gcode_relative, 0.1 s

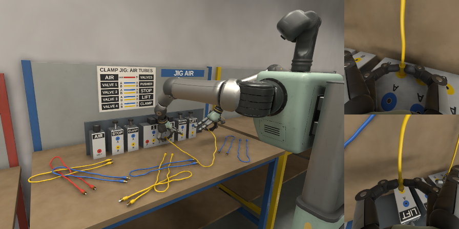R 606 -103 100, 26 25 -93, -1 97 26, 6, tips 0 -15 127, 23 102 130, 0 9 129, -23 100 131. L 729 138 39, 16 -33 -93, 6 94 -33, 6, tips 0 14 128, 23 -102 129, 0 -10 130, -23 -103 128. Base. Camera -313 812 527, 80 -54 -25, -55 -83 4

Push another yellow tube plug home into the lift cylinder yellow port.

T1 G91 G1 X0.0 Y0.0 Z0.0 A0.0 B0.0 C0.0 S0.0
T2 G91 G1 X-1.0 Y0.2 Z-0.3 A0.0 B0.0 C0.0 S0.0
T2 M100 (thumb) 0.0 8.0 6.0
T2 M100 (middle) 0.0 -14.0 11.0
T2 M100 (ring) 0.0 -1.1 -0.1
